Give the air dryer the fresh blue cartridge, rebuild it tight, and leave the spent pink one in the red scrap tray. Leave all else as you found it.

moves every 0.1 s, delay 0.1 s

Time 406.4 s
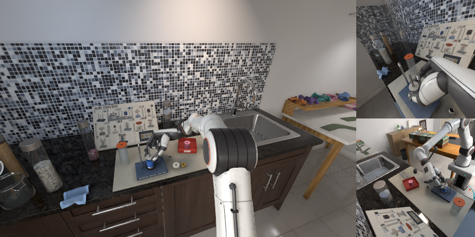C528 R464632398454570445424501565017t521541677i522595678m509564590r485560580l469559572e528556316

hold
R500499499
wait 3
R501500499
R501502499
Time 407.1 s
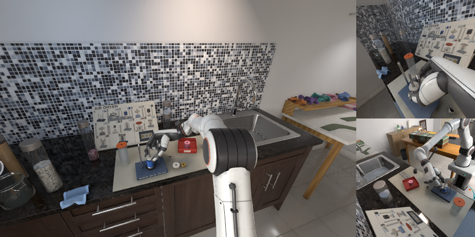C528 R464632398454570446424501565017t521541677i522595678m509564590r485560580l469559572e528556316

R501502499
R500502499
R500502499
R500502499
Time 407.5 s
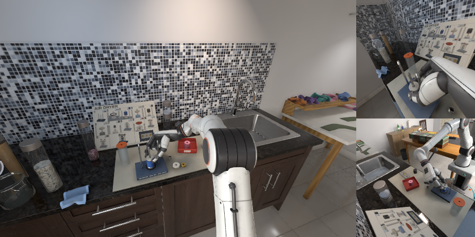C528 R464634398454570446424501565017t521541677i522595678m509564590r485560580l469559572e528556317

R501501499
R501501499
R501502499
R500502499
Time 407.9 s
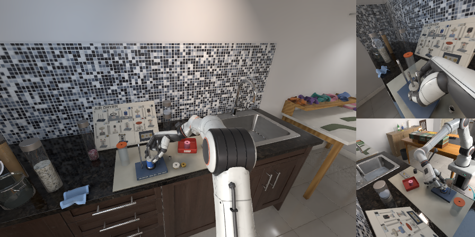C528 R464635398454570446424501566017t521541677i522595678m509564590r485560580l469559572e528556317

R501499499
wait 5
Ri501491498m500500499r500501499
Rt500504499i500496499r500501500
Rt500499500i500501500m500500501r500499500
Rm500500501r500499500
Rt500498500i500501500
Rt500498500i500502500
